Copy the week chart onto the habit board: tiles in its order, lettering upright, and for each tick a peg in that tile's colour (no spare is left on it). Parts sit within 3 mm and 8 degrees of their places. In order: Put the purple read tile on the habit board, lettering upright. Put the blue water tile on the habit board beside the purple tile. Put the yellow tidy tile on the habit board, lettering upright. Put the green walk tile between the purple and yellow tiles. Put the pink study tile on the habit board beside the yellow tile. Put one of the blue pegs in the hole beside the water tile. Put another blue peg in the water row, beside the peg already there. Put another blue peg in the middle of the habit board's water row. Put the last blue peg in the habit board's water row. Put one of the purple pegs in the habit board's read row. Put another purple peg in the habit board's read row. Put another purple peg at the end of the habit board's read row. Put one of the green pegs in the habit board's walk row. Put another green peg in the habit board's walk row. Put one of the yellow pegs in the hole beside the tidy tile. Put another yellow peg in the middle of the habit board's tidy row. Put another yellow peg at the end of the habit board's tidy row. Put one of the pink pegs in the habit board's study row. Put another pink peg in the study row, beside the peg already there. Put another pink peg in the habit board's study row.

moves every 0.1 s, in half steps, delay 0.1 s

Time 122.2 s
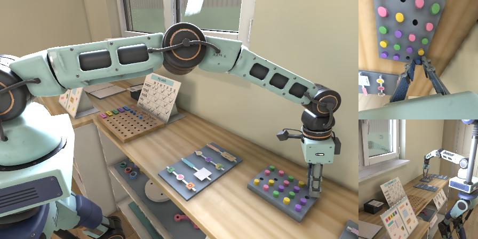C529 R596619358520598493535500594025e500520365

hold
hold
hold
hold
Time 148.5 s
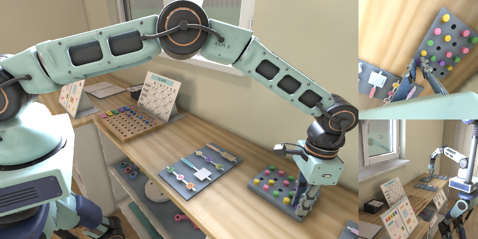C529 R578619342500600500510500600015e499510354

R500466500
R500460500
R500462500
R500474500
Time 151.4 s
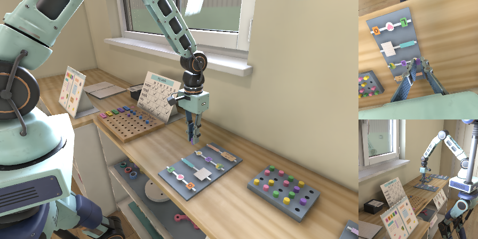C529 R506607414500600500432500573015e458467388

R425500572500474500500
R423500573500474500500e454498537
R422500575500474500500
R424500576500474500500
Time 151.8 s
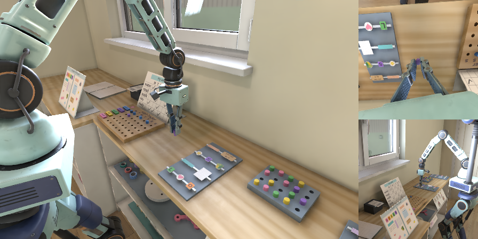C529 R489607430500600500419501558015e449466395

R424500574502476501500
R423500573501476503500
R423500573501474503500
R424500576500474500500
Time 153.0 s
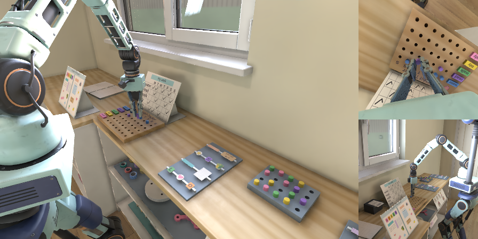C529 R447611471500600500401500510015e430477414

R500510500
hold
hold
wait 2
R498510499
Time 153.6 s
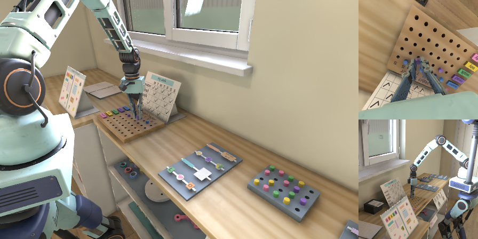C529 R447612471500600500400500510015e430477414

R498520499
R498520499
R500514500
R500514500
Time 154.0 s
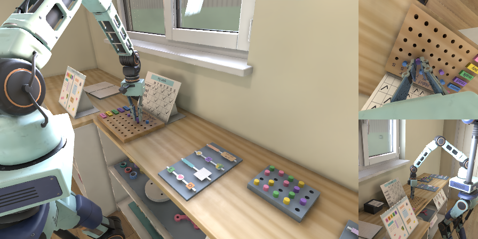C529 R447616471500600500400500510015e430479416

R500516500
R500514500
R500512500
hold
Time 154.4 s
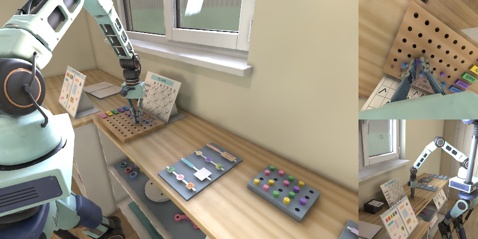C529 R447619471500600500400500510015e431481417

hold
R500502500500500500514
R500502500500500500510
hold
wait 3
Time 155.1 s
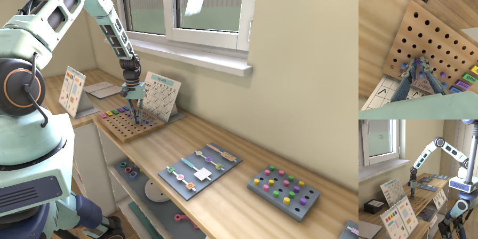C529 R447619471500600500400500510021e431481417

hold
hold
R500500500
R500484500
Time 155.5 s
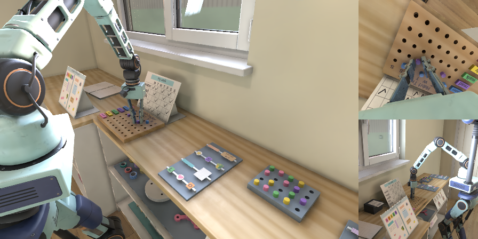C529 R447619471500600500400500510025e431481417

R503464499
R516446487500506500500
R532440470498512499500
R554460449498520499500
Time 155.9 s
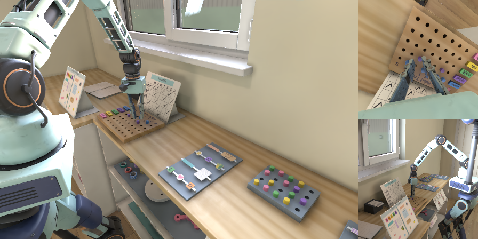C529 R450609468501600500401501514025e431474411

R571486437500526500500
R582500431499530497500e526482474
R581500428499530497500e523486477
R578500429498530499500
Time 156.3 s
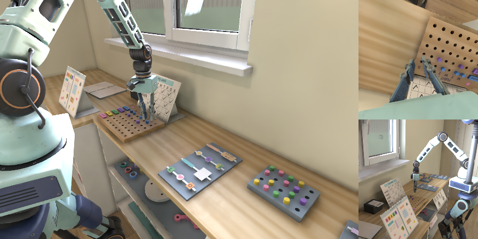C529 R467607453502600500406502535025e437469405

R581500428498530499500
R580500430499530497500
R578500429499530497500
R580500430499528497500
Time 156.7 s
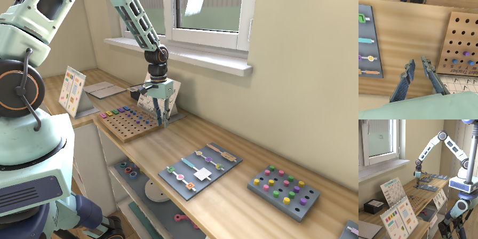C529 R484607438502600499417503555025e445468399

R580500430501528498500
R578500429501530498500
R578500429499530497500
R579500432499528497500
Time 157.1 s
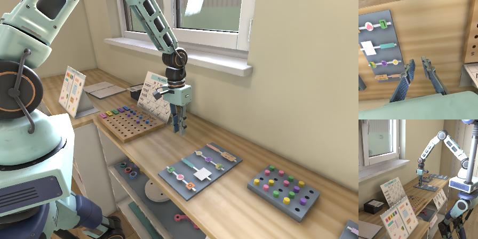C529 R501607422503600499431503573025e453468393

R580500430502530496500
R578500429502530496500
R578500429499530497500
R578500429499530497500
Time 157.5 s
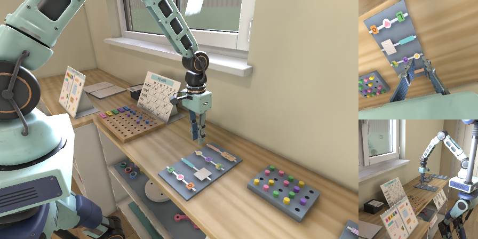C529 R519607406505600498450504586025e462470388

R578500429502528496500
R581500428502528496500e537520479
R580500430501530498500
R578500431501530498500
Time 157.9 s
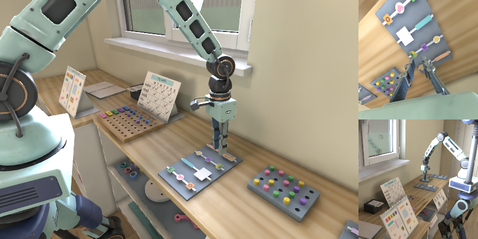C529 R536607391506600498470504595025e471474383

R579500427502530496500
R579500427502530496500
R578500429502528496500
R578500431502528496500
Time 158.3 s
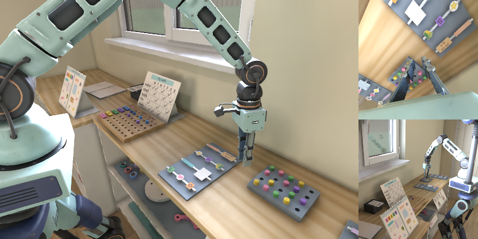C529 R553607375507600497492503600025e480481376

R578500429502530496500
R581500428502530496500
R580500430502528496500
R576500430502528496500
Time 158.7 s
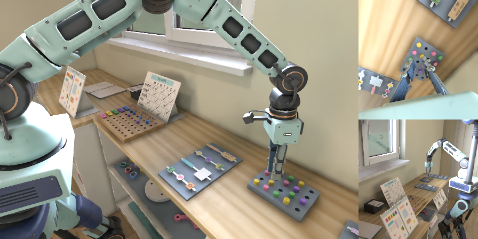C529 R571607359508600497515502599025e490492368

R572502435502528494500
R556514452502524494500
R535524469502520496500
R517526486501512498500
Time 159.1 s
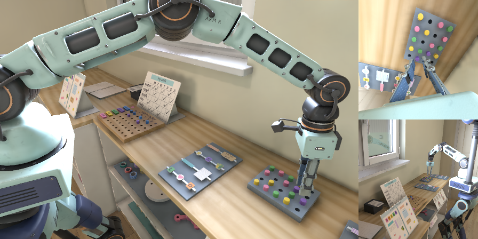C529 R583610348509600497533500594025e497504361

R506520496499506497500
hold
R499502502
hold
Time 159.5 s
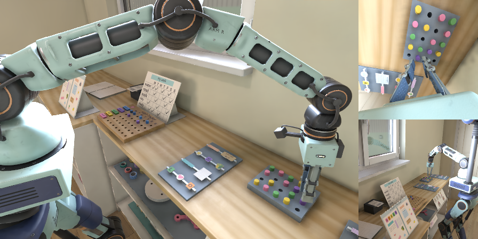C529 R584612348510599496535500593025e497506361

hold
hold
R501512498
R501524498502500501500
R501526498
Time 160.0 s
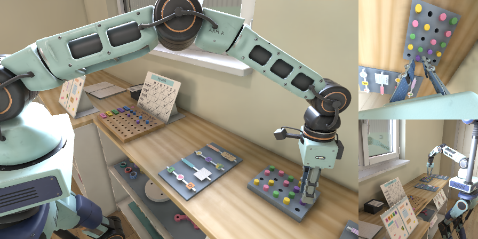C529 R584615347510599496535500594025e498508360

R501520498
R500518500
R500518500
R500512500
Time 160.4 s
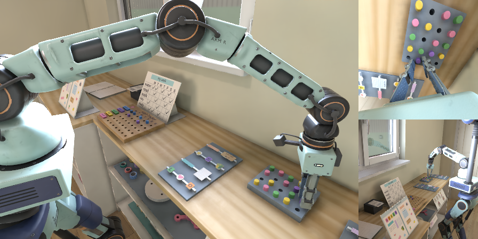C529 R584619347509599497535500594025e499511360

hold
R500502500500500500484
hold
hold
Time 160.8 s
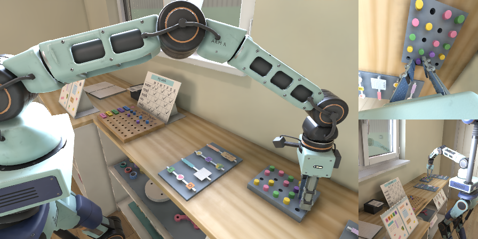C529 R584619347509600496535500593019e499511360

hold
hold
hold
R502498501
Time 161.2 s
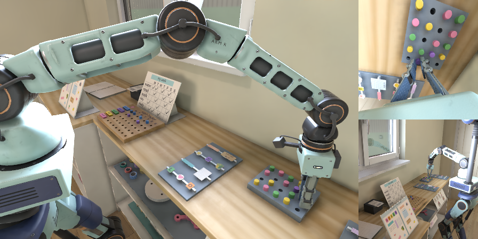C529 R584619347509599497535500594015e499511360

R502490501
R500478500
R500466500
R500460500
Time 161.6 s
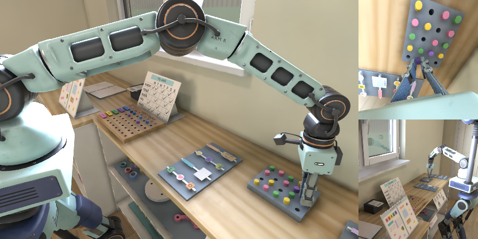C529 R584615347510599497535500594015e498508360

R500464500
R498472499
R500486500
hold
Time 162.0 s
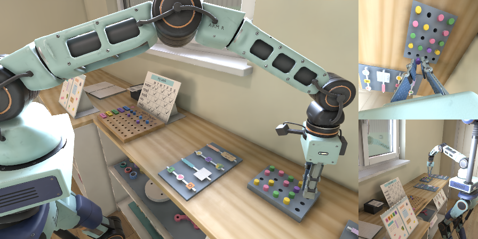C529 R584609347510599497535500593015e497504360

hold
hold
R487496510500494500500
R473494523500488500500
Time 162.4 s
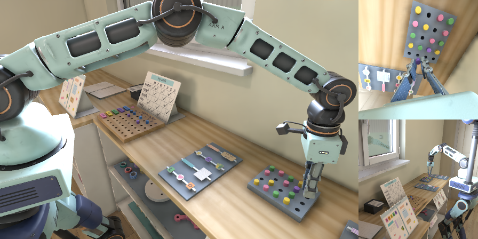C529 R583609348509600497534500594015e496503361

R454490541497482501500e473452536
R437490556498474504500e464444543
R424492565498470504500
R421494568498470504500
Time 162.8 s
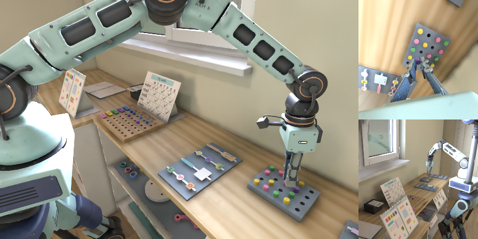C529 R570607359509600498516501599015e489491369

R421498568498468504500
R420500570500468504500
R420500570501468503500
R421498568501468503500
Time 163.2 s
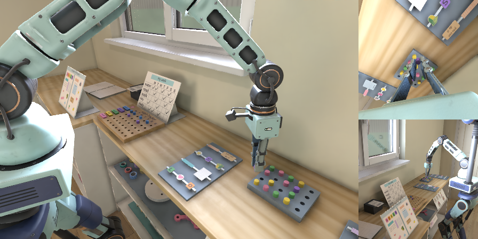C529 R552607375509600500492501600015e480480374

R420498570500468504500
R420500570498468504500
R420500570499468502500
R421500568501468503500
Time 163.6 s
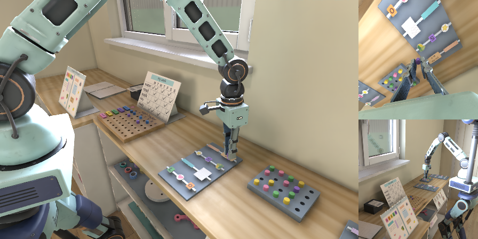C529 R535607390507600501468501595015e471472379

R421500568501468503500
R421500568501468503500
R421500568500470500500
R421500568502468501500
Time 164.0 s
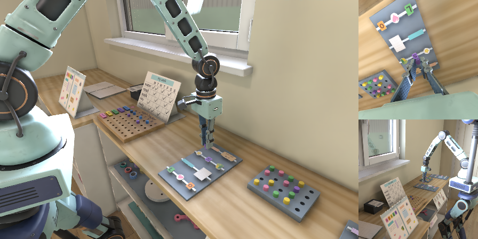C529 R517607405506600503446500584015e463467383

R421500568501468503500
R421498568501468503500
R420500570500468500500
R420500570502468501500
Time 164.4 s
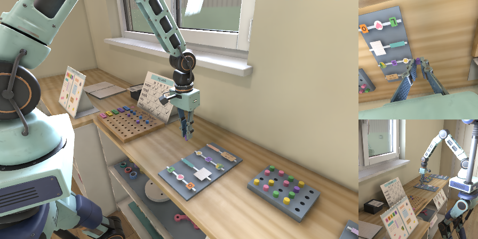C529 R500607421504600505427500568015e455465388

R421500568502468501500
R421500568502468501500e459498528
R420500570503468499500e459500530
R420498570503468499500
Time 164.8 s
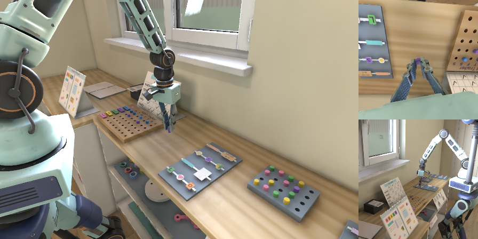C529 R482607436503600507412499548015e446464394

R421498568502468501500
R421500568502468501500
R421500566503470499500
R427502562503472499500
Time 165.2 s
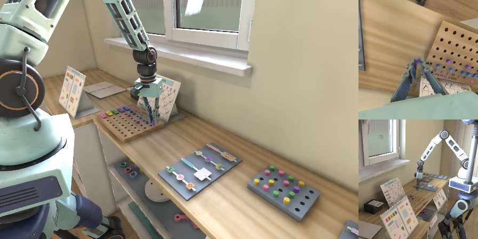C529 R465606451502600509403499526015e439465400

R444514548503474499500
R466526529503478499500
R486524513502488501500
R497518503502494501500
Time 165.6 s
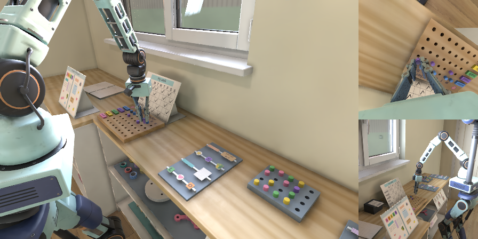C529 R457610458501599510401500510015e436469405

R500510500
hold
hold
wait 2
R500510500
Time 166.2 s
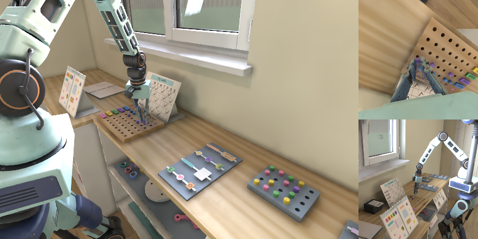C529 R457612458501599511400500509015e437469405

R500520500
R502522501
R500516500
R500514500
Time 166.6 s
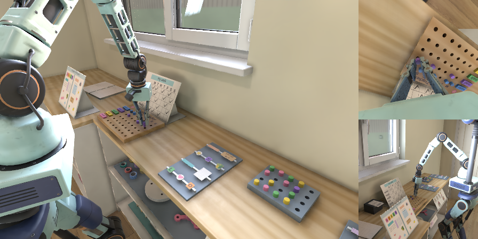C529 R457616458501599510400500509015e438472407

R500514500
R500514500
R500512500
R500508500
